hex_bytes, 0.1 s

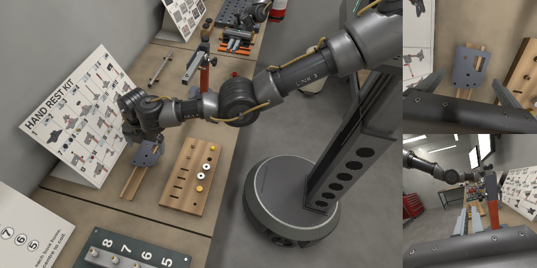R 119 546 875, -33 0 -94, -94 -1 33, 10. L -185 718 538, 1 100 0, 96 -1 -28, 108. Base. Camera 771, 1 77 64, 100 -1 0

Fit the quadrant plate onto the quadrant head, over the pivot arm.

800800800800800800E918027FE86B80A7FD8010EC800800800
